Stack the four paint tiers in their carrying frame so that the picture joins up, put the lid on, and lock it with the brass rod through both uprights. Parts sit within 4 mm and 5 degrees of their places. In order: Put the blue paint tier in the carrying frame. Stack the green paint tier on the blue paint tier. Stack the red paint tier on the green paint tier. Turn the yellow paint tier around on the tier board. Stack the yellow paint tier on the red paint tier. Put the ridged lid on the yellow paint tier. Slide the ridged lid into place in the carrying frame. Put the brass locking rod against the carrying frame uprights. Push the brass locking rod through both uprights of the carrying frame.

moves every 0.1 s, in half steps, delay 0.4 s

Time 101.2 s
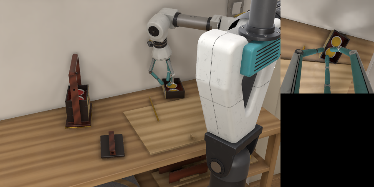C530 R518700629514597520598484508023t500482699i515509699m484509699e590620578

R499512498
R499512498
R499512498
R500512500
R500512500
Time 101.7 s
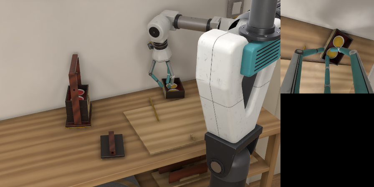C530 R518703628513598516599486509023t500482699i515509699m484509699e589621577

R500514500
R499514498
R499514498
R500512500
R500510500
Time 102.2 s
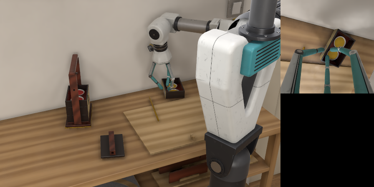C530 R518706629513598516599486509023t500482699i515509699m484509699e588622577

hold
hold
hold
hold
Rt500504500i496497500m504497500
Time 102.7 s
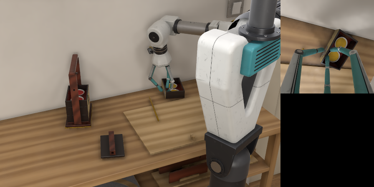C530 R518709629513598516599486509023t500482699i515509699m484509699e587623577

hold
Rt500504500i496497500
Rt500504500i496498500m504498500
Rt500504500i496498500m504498500
Rt500504500i496498500m504498500
Rt500501500i495497500m504498500
Rt500499500i495497500m504497500
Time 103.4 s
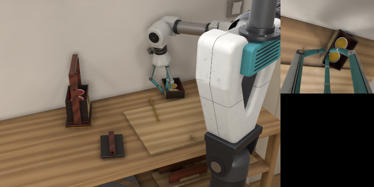C530 R518709629512598516599486509014t500486699i511506699m488507699e587623576

Ri495496500m504497500
Ri496497499m505497500
Rt500510497i488492494m512493495
Rt500521492i476485486m523486487
Rt500528487i466480479m533481479
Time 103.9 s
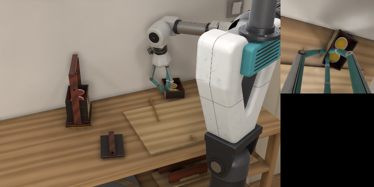C530 R518709629512598516599486509005t500488700i506504700m493505700e587623576

Rt500527488
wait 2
R501490497499500498500
R502484496500500496500
R501480494501500494500
R502478492500500493500
R502476485500500493500
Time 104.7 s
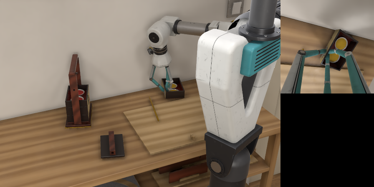C530 R518709629512598516599486509000t500491698i503503699m496503699e587623576

R500472477500500493500e497500499
R500470469500500493500
R502470468500500493500
R501470467500500493500
R500472469501500494500
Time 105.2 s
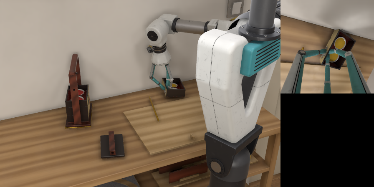C530 R518706629516598516598483509000t500491698i503503699m496503699e586622577

R500480477501500494500
hold
R500492493
hold
hold
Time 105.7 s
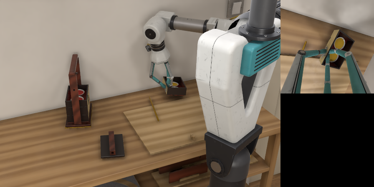C530 R518701623520597516597479509000t500492698i503503700m496503699e587622577

hold
R505494481502506499500
R510494466505512497500
R515492456507518496500
R517492452507520496500
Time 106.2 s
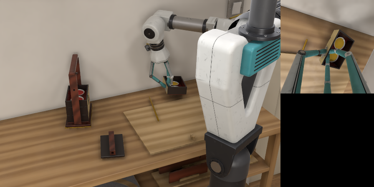C530 R519700622521596516597477509000t500492698i503503700m496503699e586622577

R516492450506520494500
R516494450504520495500
R516494453504526495500
R516494457504534495500
R516494462504540495500
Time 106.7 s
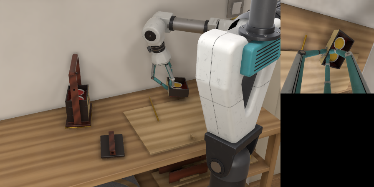C530 R521699616524595517597475499000t500492698i503503700m496503699e588622577

R515496463503542493500
R515496463503542493500e495496503
R515496463503542493500e494486506
R514494466504544495500e498478508
R513492468504544495500e499478510
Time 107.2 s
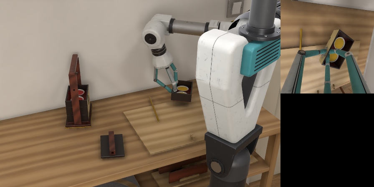C530 R525699608531594514594473479000t500492698i503503700m496503699e590624576

R515494474502546496500e501478509
R516494483501546497500
R516496492499548498500e506484506
R516496495499548498500
R517496497500548500500e509488504
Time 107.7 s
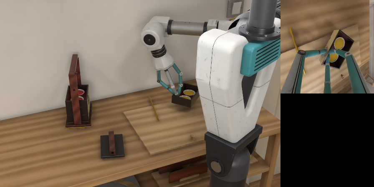C530 R528699601537593506583471452000t500492698i503503700m496503699e589622577

R517496497500548500500
R517496497500548500500
R516498495500548500500
R516496495500548500500
R517496497500550500500
